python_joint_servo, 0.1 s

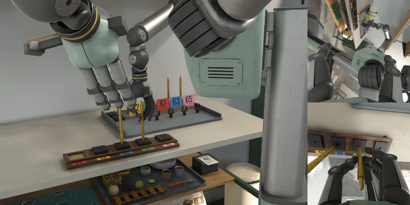R joints 105 53 -122 128 -69 -5 -71, 396 -256 135, 0 0 -100, -62 -79 0, 7, tips 0 -10 145, 23 22 147, 0 15 145, -23 22 147. L joints 55 143 -62 129 -40 85 -132, 205 366 450, 11 -88 -47, 24 -44 87, 126, tips 0 76 145, 23 -74 147, 0 -74 147, -23 -74 147. Torso joints 852. Base. Camera -36 872 527, 31 -91 -27, -95 -31 -3
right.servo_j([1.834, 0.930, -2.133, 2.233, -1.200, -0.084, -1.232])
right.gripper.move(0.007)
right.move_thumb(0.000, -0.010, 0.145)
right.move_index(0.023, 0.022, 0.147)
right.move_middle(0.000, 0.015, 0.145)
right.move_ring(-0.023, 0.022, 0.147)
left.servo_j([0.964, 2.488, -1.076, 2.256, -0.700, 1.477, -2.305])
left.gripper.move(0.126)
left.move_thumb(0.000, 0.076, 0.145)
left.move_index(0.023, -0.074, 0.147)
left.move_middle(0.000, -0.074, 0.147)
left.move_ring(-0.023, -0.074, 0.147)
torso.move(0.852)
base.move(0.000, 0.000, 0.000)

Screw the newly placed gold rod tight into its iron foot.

right.servo_j([1.827, 0.935, -2.121, 2.235, -1.209, -0.088, -1.002])
right.gripper.move(0.000)
right.move_thumb(0.000, -0.001, 0.141)
right.move_middle(0.000, 0.004, 0.140)
right.move_ring(-0.023, 0.023, 0.147)
left.servo_j([0.964, 2.489, -1.075, 2.255, -0.700, 1.478, -2.305])
